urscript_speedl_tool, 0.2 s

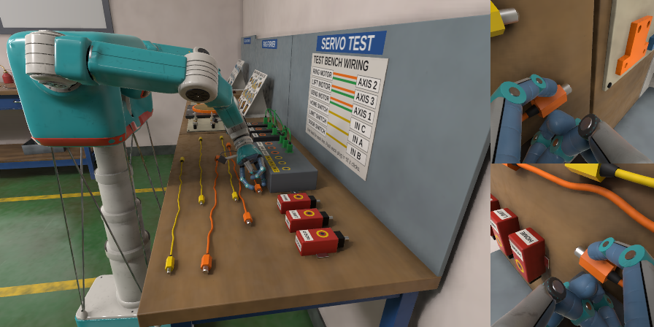R 45 400 789, 36 70 -62, 49 42 76, 0, tips 0 26 79, 28 0 123, 0 28 123, 15 0 92. L -46 399 1386, 9 71 70, -74 -42 52, 0, tips 0 -26 79, 28 0 123, 0 -28 123, 15 0 92. Base. Camera 1256, 0 39 92, 100 0 0

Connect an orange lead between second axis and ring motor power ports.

speedl(in_tool([0.005, 0.005, 0.006, 0.00, 0.00, 0.00]), a=5) # right
rq_move(255) # right
set_thumb([0.000, 0.000, 0.000]) # right
set_index([0.000, 0.000, 0.000]) # right
set_middle([0.000, 0.000, 0.000]) # right
set_ring([0.000, 0.000, 0.000]) # right
speedl(in_tool([0.005, -0.005, 0.006, -0.01, 0.02, 0.00]), a=5) # left
rq_move(255) # left
set_thumb([0.000, 0.000, 0.000]) # left
set_index([0.000, 0.000, 0.000]) # left
set_middle([0.000, 0.000, 0.000]) # left
set_ring([0.000, 0.000, 0.000]) # left
set_base([0.000, 0.000, 0.00])
